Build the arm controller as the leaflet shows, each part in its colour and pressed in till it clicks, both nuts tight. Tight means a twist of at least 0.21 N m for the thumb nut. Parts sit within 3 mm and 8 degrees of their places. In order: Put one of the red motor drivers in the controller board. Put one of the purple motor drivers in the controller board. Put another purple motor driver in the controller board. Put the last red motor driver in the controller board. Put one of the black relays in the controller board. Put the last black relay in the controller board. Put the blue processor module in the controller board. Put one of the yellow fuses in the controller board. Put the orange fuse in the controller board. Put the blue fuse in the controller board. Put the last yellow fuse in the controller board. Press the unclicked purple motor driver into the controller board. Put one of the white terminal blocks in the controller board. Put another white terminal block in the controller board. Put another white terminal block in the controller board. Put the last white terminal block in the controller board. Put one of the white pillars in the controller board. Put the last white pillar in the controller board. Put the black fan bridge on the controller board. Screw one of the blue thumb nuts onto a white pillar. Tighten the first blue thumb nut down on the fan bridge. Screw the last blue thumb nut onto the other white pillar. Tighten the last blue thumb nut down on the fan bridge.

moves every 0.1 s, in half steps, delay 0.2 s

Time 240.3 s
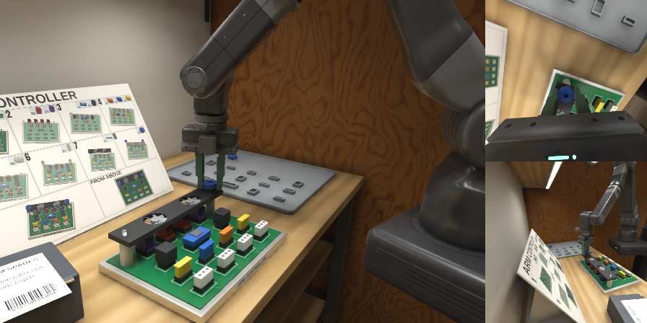C518 R487576425500600500595500468029e535443397

R501498499500606500500
R501498499500606500500
R501498499499608501500
R501498499499584501500
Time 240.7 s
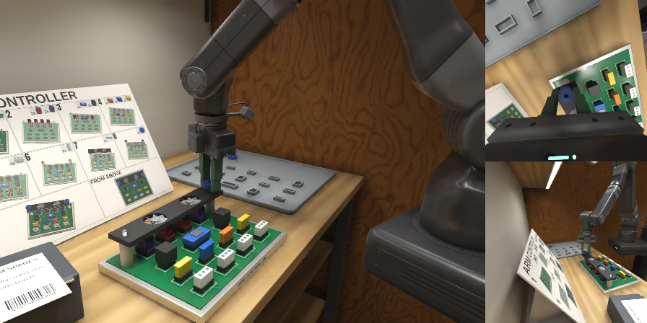C518 R487576425500600500545500411029e535443397

R501498499500542500500
hold
hold
hold
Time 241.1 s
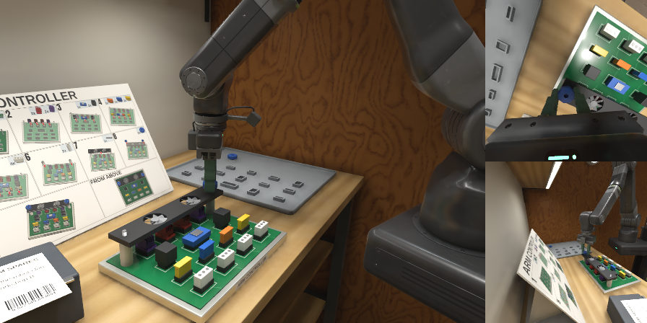C518 R487576425501600500498500400029e535443397

R501498499499498501510
hold
R501498499500500500500
hold
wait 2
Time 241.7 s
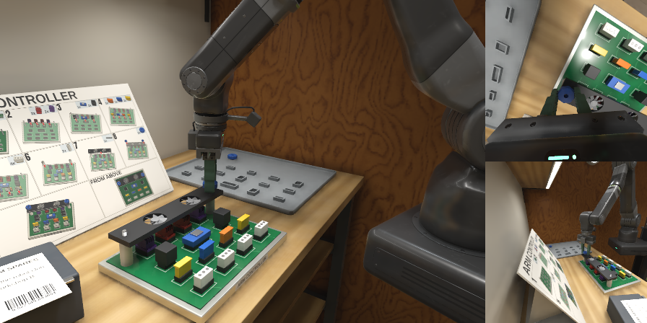C518 R487576425501600500498500400039e535443397

R503498500499476501500
R503498500500434500500
R503498500500404500500
R503498500500396500500
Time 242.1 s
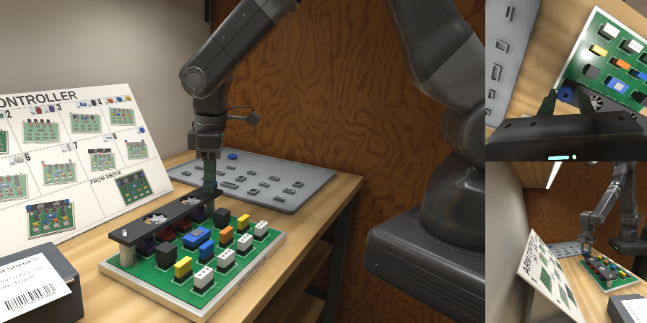C518 R487576425500600500511500401039e535443397

R503498500500394500500
R503498500500394500500
R503498500500394500500
R503498500500394500500
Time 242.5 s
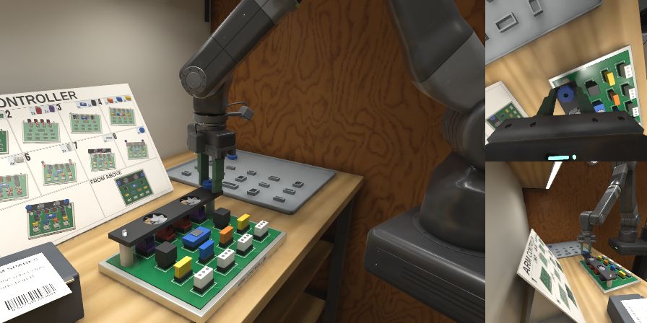C518 R487576425500600500577500437039e535443397

R503498500500392500500
R503500500500392500500
R501500501500394500500
R503498500500394500500
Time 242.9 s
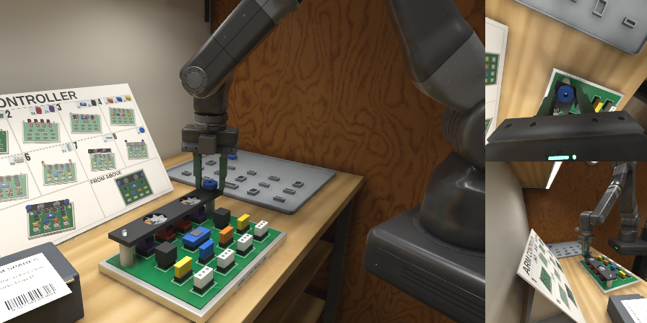C518 R487576425500600500599500510039e535443397

R503498500500394500500
R503498500500394500500
R503498500500394500500
R503498500500394500500
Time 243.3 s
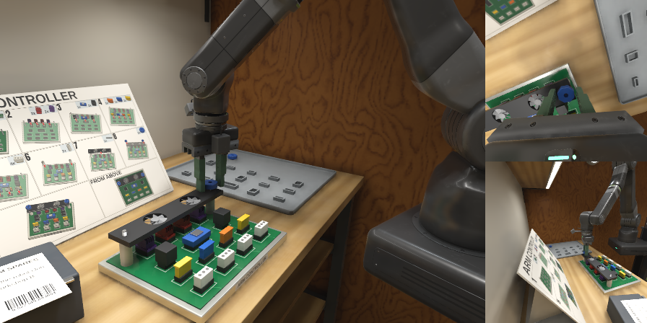C518 R487576425500600500563500577039e535443397

R501498499500394500500
R501498499500394500500
R503498500500394500500
R503500500500394500500
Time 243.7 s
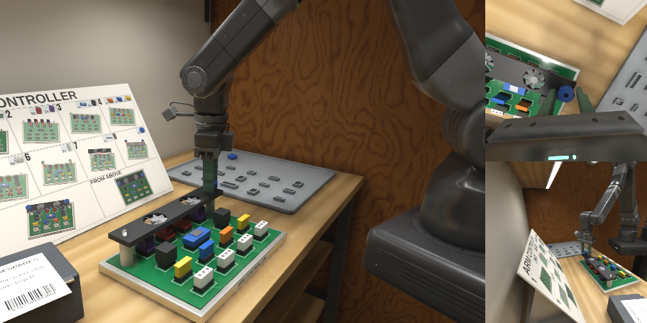C518 R487576425500600500490500600039e535443397

R503500500500394500500
R503498500501394501500
R503498500501392501500
R503498500500392500500
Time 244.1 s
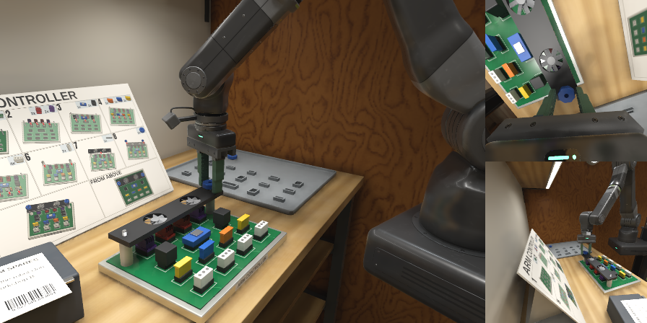C518 R487576425500600500423500564039e535443397

R501498501500394500500
R501498501500394500500
R503498500500394500500
R503498500500394500500
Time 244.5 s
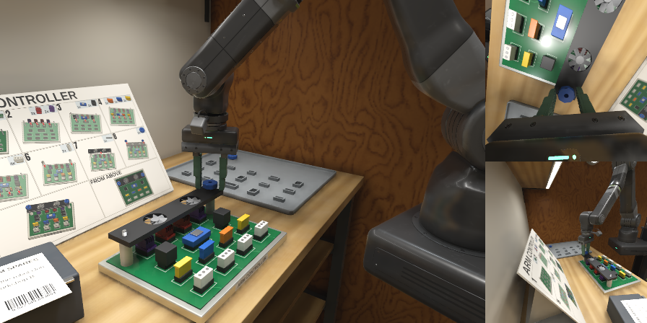C518 R487576425500600500400500490039e535443397

R503498500500418500500
R501498499500458500500
hold
hold
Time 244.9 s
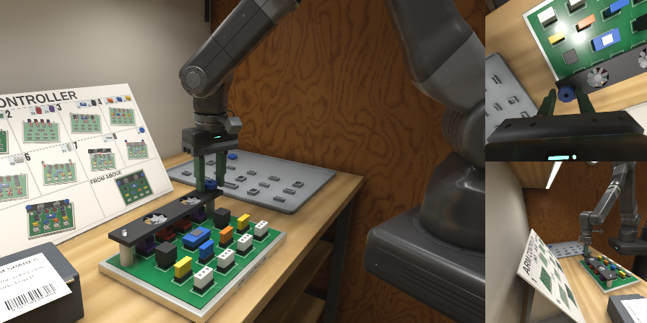C518 R487576425501600500427500431039e535443397

R503500500499502501461
hold
hold
hold
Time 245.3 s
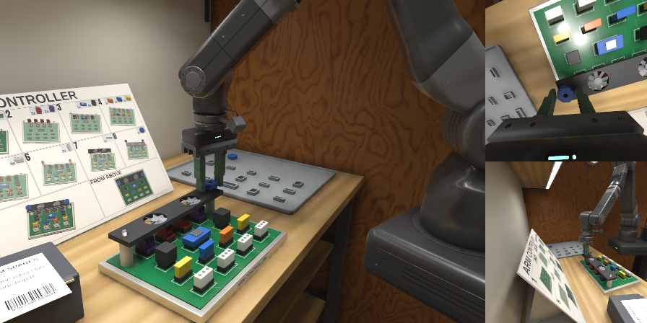C518 R487576425500600499428500430039e535443397

R503498500
hold
R503498500501522501500
R503498500500564500500
R503498500500596500500
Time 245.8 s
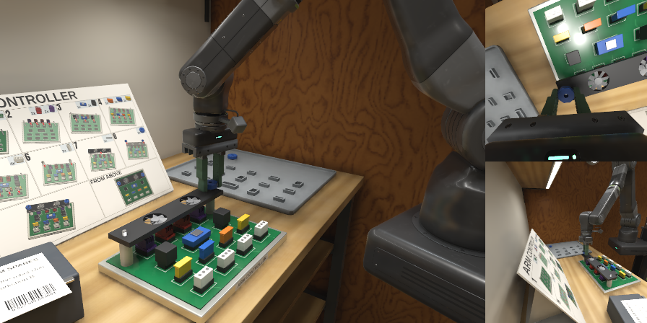C518 R487576425500600499424500435029e535443397

R503498500500606500500
R503498500500606500500
R503498500500606500500
R503498500500606500500
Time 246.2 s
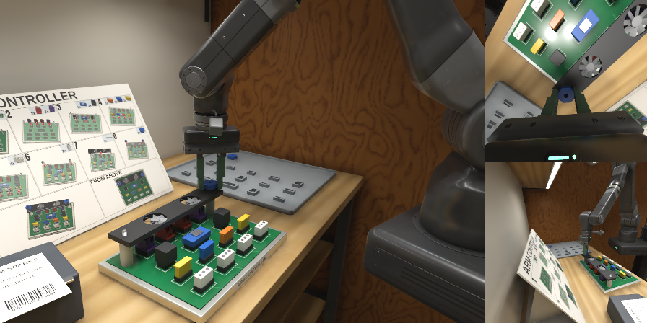C518 R487576425500600499400500493029e535443397

R503498500500606500500
R503498500500606500500
R503498500500606500500
R503498500500606500500
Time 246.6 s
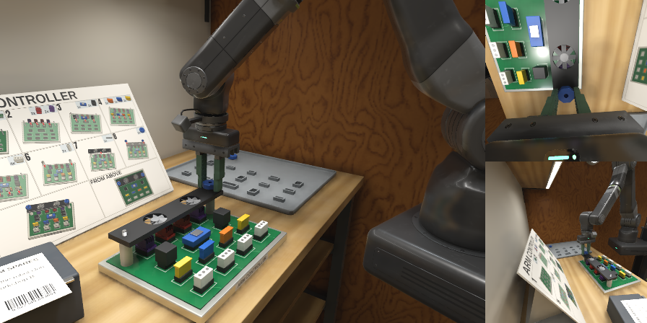C518 R487576425500600500431500572029e535443397

R503498500500608500500
R503498500500608500500
R503498500500606500500
R503498500500606500500
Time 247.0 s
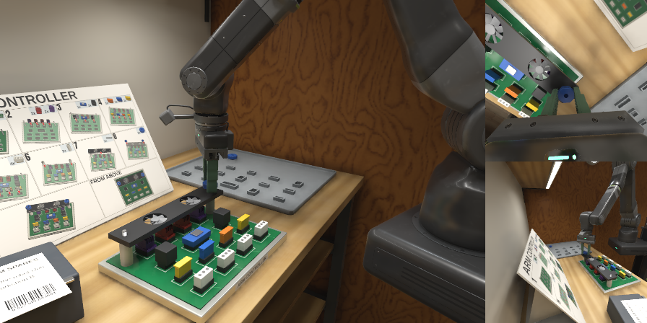C518 R487576425500600500503500600029e535443397

R503498500500606500500
R504498498499606501500
R504498498499606501500
R504498498499606501500
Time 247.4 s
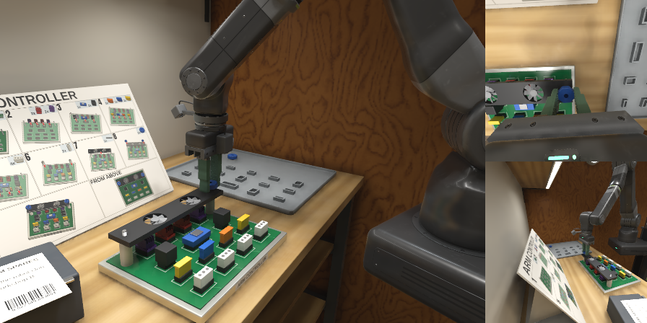C518 R487576425500600500565500576029e535443397

R504498498499606501500
R503498500499606501500
R503498500499608501500
R503498500499608501500
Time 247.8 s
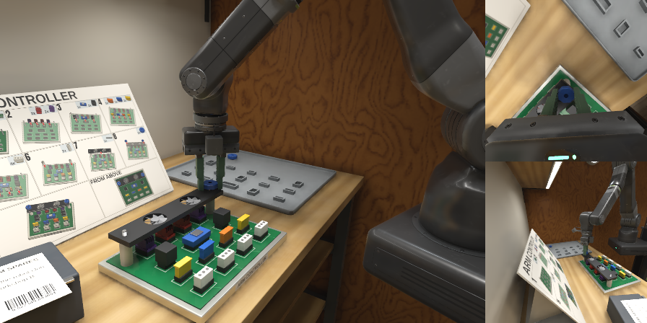C518 R487576425500600500600500508029e535443397

R503498500499606501500
R503498500500606500500
R501498499500606500500
R501498499501606501500
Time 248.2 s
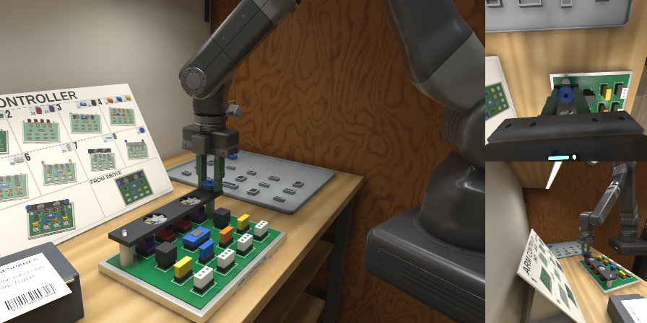C518 R487576425501600500576500435029e535443397

R503498500501606501500
R503498500501584501500
R503498500501542501500
hold
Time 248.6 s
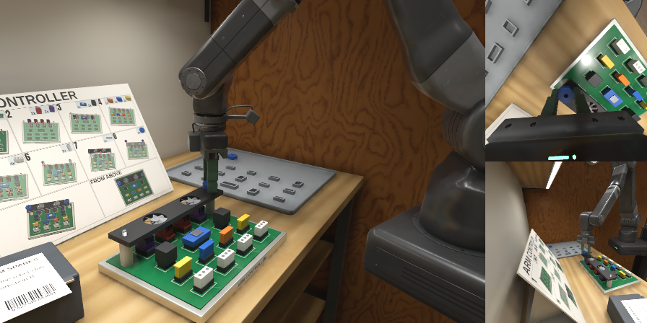C518 R487576425501600500510500400029e535443397

hold
R503498500501500501510
hold
hold
hold
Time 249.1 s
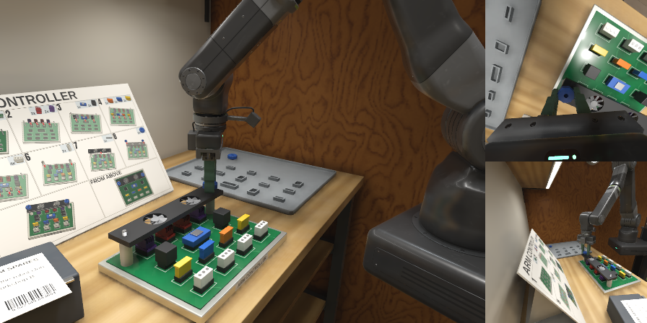C518 R487576425501600500499500400029e535443397

hold
hold
R501498499500492500500
R501498499500456500500
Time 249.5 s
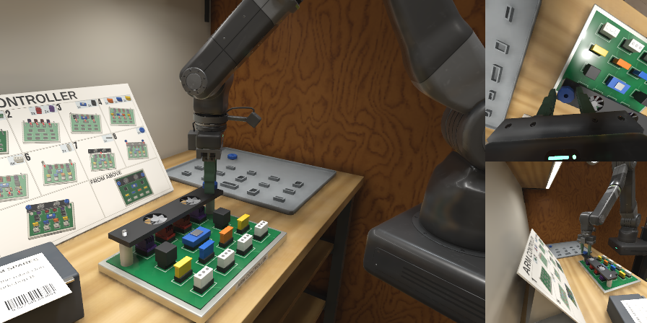C518 R487576425500600500499500400039e535443397

R503498500500418500500
R503498500500398500500
R503498500500394500500
R503498500500392500500
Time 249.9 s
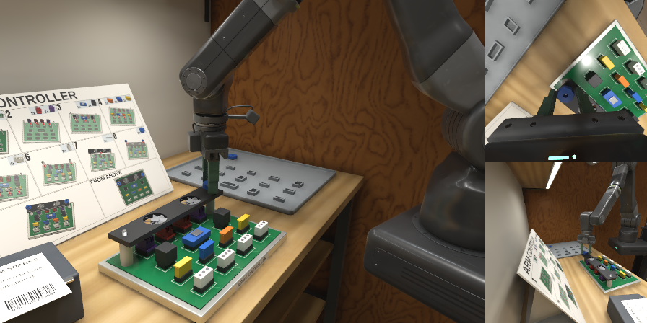C518 R487576425500600500556500417039e535443397

R503498500500394500500
R501498501500394500500
R501498501500394500500
R503500500500394500500
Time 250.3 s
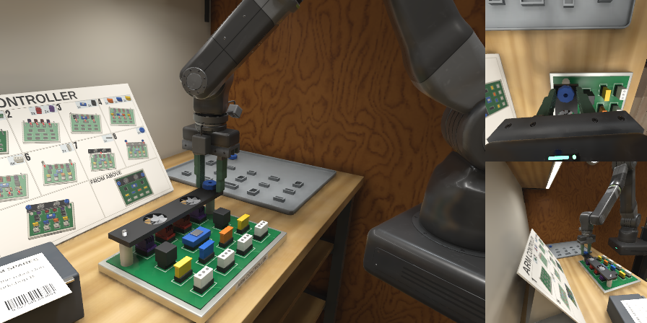C518 R487576425500600500596500472039e535443397

R503500500500394500500
R503498500500394500500
R503498500500394500500
R503498500500392500500
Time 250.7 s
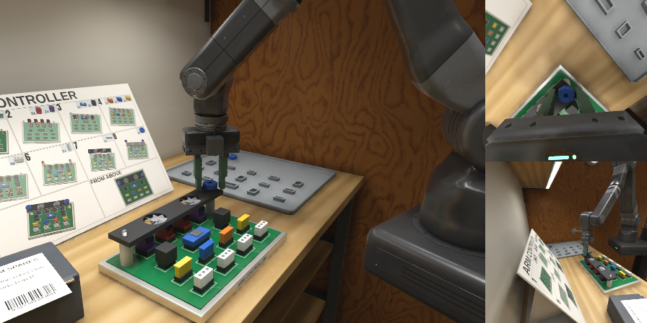C518 R487576425500600500588500548039e535443397

R503498500500392500500
R501498499500394500500
R501498499500394500500
R503498500500394500500
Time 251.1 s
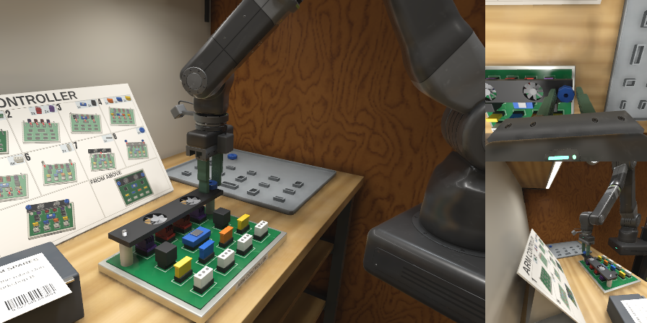C518 R487576425500600500528500596039e535443397

R503498500500394500500
R503498500500394500500
R503500500501394501500
R503500500501394501500
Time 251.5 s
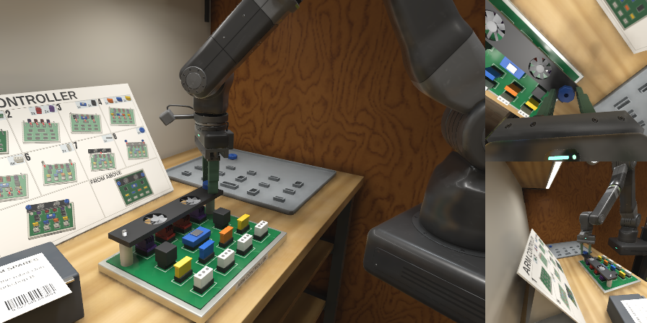C518 R487576425500600499452501588039e535443397

R503498500500394500500
R503498500500394500500
R503498500500394500500
R503498500500392500500
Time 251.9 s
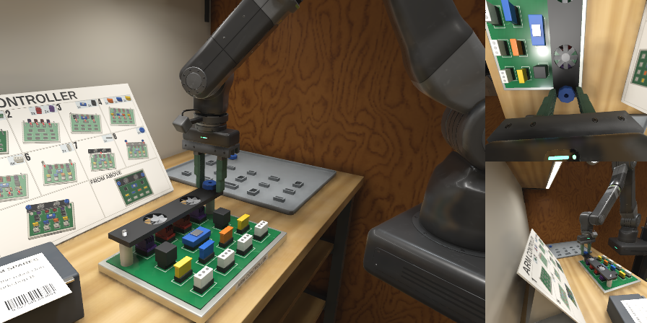C518 R487576425500600500404500529039e535443397

R503498500500392500500
R503498500501394501500
R503498500501402501500
R501498499500438500500
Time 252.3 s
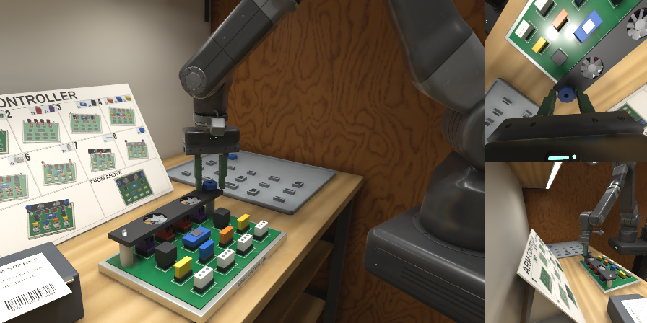C518 R487576425500600500417500444039e535443397

R501498499500476500500
hold
R503498500500500500461
hold
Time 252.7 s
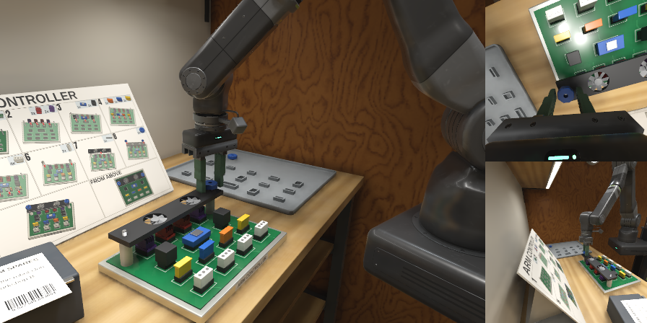C518 R487576425500600500429500429039e535443397

hold
hold
hold
hold
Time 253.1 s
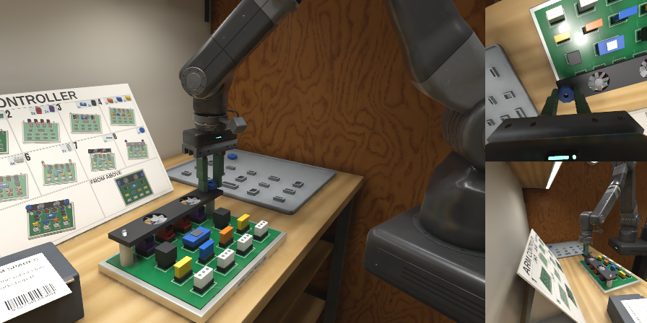C518 R487576425501600500429501429029e535443397

R503500500499508501500
R503500500499546501500
R503500500499588501500
R503500500499608501500
R503500500499612501500
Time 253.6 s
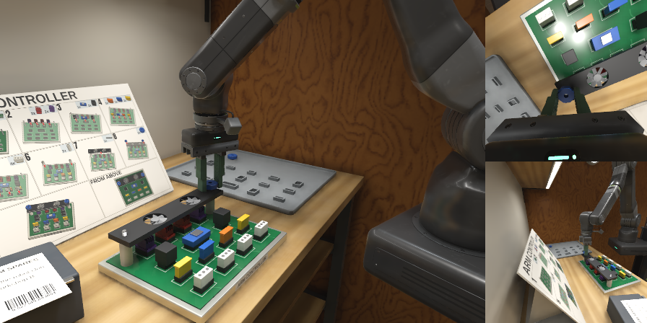C518 R487576425500600500410500456029e535443397

R503500500499612501500
R503500500500612500500
R503500500500612500500
R503500500500612500500
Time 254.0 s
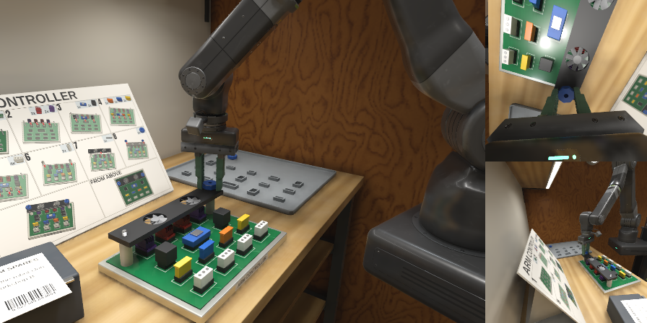C518 R487576425500600500407501536029e535443397

R503500500501612501500
R504500501501612501500
R504500501501612501500
R504500501500612500500
